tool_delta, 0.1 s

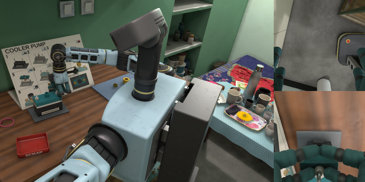R -292 728 1025, 0 100 0, 60 0 -80, 0, tips 18 -6 108, 19 7 108, -19 13 108, -19 -14 108. L -400 590 313, 0 100 0, 44 0 90, 112, tips 19 66 131, 19 -66 131, -19 -66 131, -19 66 131. Base. Camera 811, 6 55 84, 99 -11 0

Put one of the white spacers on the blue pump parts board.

R500500499500500500500t500501499i500498498m500497499r500504498 L500500500 B500500500
